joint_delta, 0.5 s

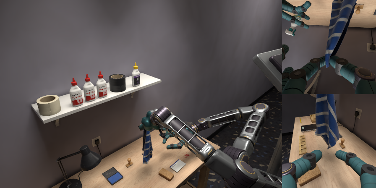R joints 8 -72 -78 140 10 23 -11, 159 -667 1101, 90 -32 -31, -34 -94 -1, 38, tips 0 -35 232, 37 164 207, 0 31 234, -37 164 207. L joints -38 76 78 48 -48 68 -103, 340 -711 1353, -34 -68 -65, 94 -22 -26, 0, tips 0 16 233, 37 -125 232, 0 -10 236, -37 -124 232. Torso joints 62. Camera 1111 103 2103, -60 -68 -42, -75 66 -1

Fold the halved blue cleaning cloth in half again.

Rt500500500i500500500m500500500r500500500 Lt500491496i500500500m500515493r500499500
